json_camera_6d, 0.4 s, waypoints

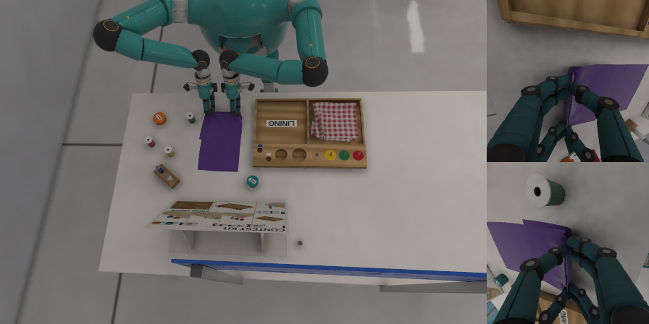R -136 -204 1364, 7 65 75, 8 -76 65, 0, tips 0 -6 146, 12 7 147, -12 7 147. L -33 -203 1353, 7 65 75, -8 76 -65, 0, tips 0 9 146, 12 -5 147, -12 -5 147. Base. Camera 1216, -9 -36 -93
{"right": {"position": [-0.136, -0.204, 1.364], "rotation": [-0.994, -0.012, 0.107, 0.080, -0.756, 0.649], "gripper": 0.000, "thumb": [0.000, -0.006, 0.146], "index": [0.012, 0.007, 0.147], "middle": [-0.012, 0.007, 0.147]}, "left": {"position": [-0.033, -0.203, 1.353], "rotation": [0.995, 0.015, -0.102, -0.078, 0.756, -0.649], "gripper": 0.000, "thumb": [0.000, 0.009, 0.146], "index": [0.012, -0.005, 0.147], "middle": [-0.012, -0.005, 0.147]}, "base": [0.000, 0.000, 0.000]}

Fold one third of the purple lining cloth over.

{"right": {"position": [-0.136, -0.208, 1.364], "rotation": [-0.994, -0.013, 0.108, 0.080, -0.762, 0.642], "gripper": 0.035, "thumb": [0.000, -0.031, 0.146], "index": [0.012, 0.031, 0.147], "middle": [-0.012, 0.031, 0.147]}, "left": {"position": [-0.032, -0.206, 1.353], "rotation": [0.995, 0.014, -0.099, -0.075, 0.766, -0.638], "gripper": 0.035, "thumb": [0.000, 0.032, 0.146], "index": [0.012, -0.029, 0.147], "middle": [-0.012, -0.030, 0.147]}, "base": [0.000, 0.000, 0.000]}
